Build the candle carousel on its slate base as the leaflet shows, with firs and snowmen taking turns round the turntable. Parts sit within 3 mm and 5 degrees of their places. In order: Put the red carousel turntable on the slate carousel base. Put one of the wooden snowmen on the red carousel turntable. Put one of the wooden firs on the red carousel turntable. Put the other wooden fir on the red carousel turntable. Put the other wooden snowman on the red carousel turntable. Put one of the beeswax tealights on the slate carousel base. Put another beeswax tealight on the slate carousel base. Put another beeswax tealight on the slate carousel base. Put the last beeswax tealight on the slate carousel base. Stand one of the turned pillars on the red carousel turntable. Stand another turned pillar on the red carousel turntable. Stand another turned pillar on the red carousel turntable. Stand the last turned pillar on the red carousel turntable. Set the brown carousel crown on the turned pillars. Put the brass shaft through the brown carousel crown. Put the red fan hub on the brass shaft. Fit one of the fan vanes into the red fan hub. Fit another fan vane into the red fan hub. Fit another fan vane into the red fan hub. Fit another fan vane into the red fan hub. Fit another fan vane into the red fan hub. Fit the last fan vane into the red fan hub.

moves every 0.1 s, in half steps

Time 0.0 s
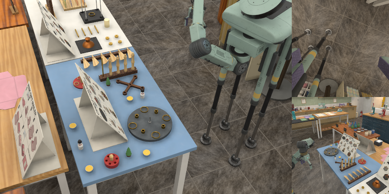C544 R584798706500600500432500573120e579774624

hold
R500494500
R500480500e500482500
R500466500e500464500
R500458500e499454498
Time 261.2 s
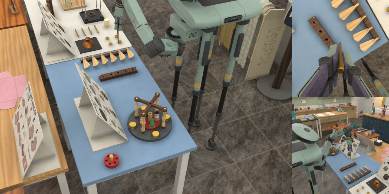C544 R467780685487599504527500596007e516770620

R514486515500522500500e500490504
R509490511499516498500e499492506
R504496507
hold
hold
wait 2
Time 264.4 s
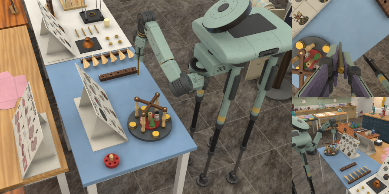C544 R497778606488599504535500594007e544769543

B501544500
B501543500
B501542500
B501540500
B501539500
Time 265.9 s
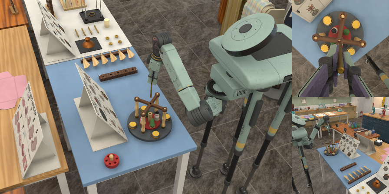C544 R513778562488599504535500594007e561769497

B500506500
hold
hold
hold
hold
hold
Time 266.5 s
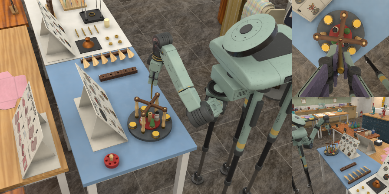C544 R513778561488599504535500594007e561769496

hold
R500504500
R498508501
R498512501
R498514501501500502500
R500514500503502501500
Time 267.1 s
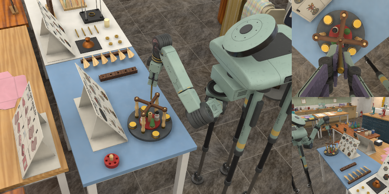C544 R513780561488599504535500594007e561770495

R500516500
R501516502
R499516503
R500514500501500502500
R499514498
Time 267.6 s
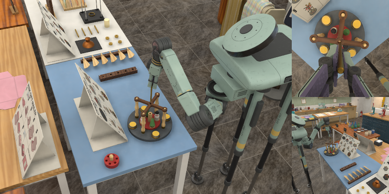C544 R513784561487599506536499593007e561773493

R499510498
R500508500
hold
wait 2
R500500500
R500502500
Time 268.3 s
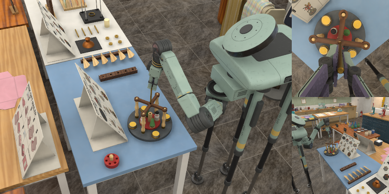C544 R513786561487599506536499593007e561774492

R500504500
R500506500499500498500
R500506500
R500506500
R499506498
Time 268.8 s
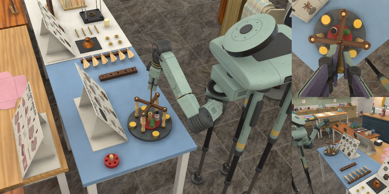C544 R513788561488599506536499593007e560775492

R499508498
R500510500
R500512500
R500512500
R500512500
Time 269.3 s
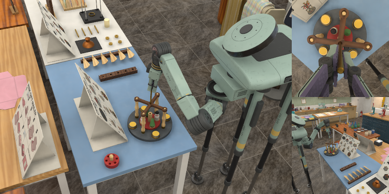C544 R513791561488599506536499593007e560776491

R500510500
R500510500
R500510500
R500512500
R500512500e505500497
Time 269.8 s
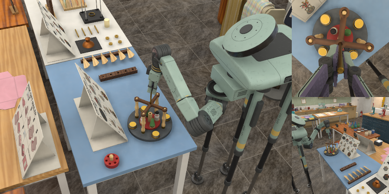C544 R513794561488599506536499593007e560778490

R500512500
R500510500
R500512500
R500512500
R500512500
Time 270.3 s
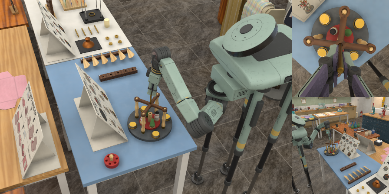C544 R513797561488599506536499593007e561779489

R500510500
R500510500
R500510500
R502512499
R502512499
